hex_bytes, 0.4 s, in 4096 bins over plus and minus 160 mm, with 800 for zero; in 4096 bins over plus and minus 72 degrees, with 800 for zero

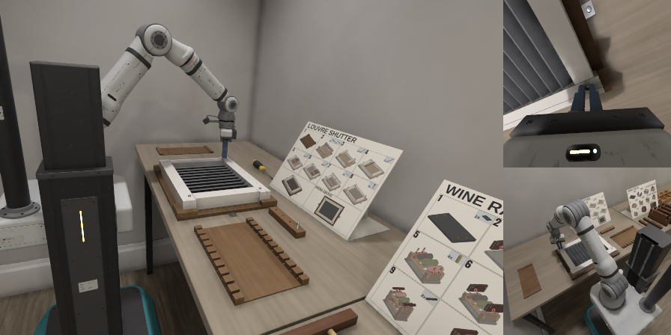R -86 373 1244, 0 100 0, -12 0 99, 8. Base. Camera 445, 3 32 95, 100 -9 0

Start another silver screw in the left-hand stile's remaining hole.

7FD8007FB80B7FECFBFF7800800800
